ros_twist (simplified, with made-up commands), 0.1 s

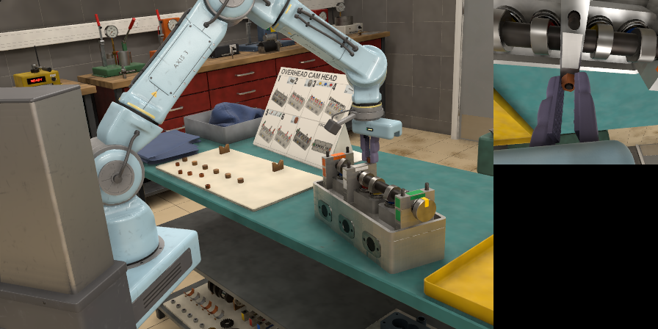R 414 -431 166, 0 0 -100, 49 87 0, 12. Base. Camera -688 -627 535, 87 39 -32, 38 -92 -9

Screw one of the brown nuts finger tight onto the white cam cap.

twist: {linear: {x: 0.010, y: 0.000, z: 0.000}, angular: {x: 0.00, y: -0.01, z: -1.47}}
gripper: {position: 0.000}
cmd_vel: {linear: {x: 0.000, y: 0.000}, angular: {z: 0.00}}
